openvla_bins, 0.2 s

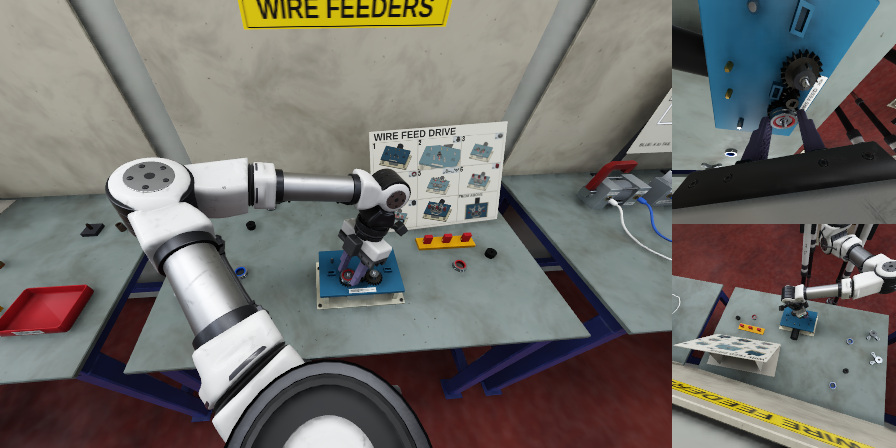R 31 115 591, -30 80 52, 58 59 -56, 36. Base. Head -4 47. Camera 600, 0 -69 -73

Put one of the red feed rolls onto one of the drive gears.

127 130 130 128 128 128 60 128 128 128 128 128
